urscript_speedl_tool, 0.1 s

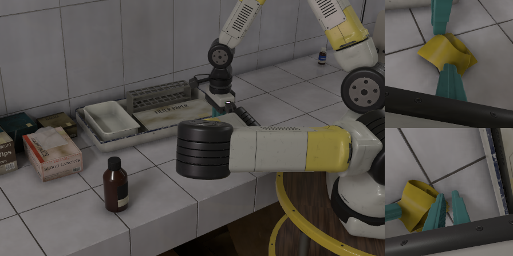R 93 816 1464, 0 100 -1, -37 1 93, 14. L 132 821 1367, 0 70 71, 100 0 0, 0. Camera 841, 1 48 88, 100 -2 0

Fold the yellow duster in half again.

speedl(in_tool([-0.001, -0.053, -0.081, 0.21, 0.17, 0.00]), a=5) # right
rq_move(223) # right
speedl(in_tool([0.000, 0.000, 0.000, 0.00, 0.00, 0.00]), a=5) # left
rq_move(254) # left
